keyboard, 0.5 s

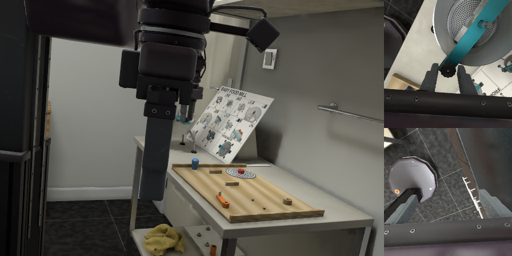R -22 110 357, 0 100 0, 3 0 -100, 110. L 7 213 1356, 0 100 0, 61 0 79, 34. Base. Camera 360, 2 18 98, 99 -13 0

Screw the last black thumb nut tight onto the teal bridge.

L> a1 q56
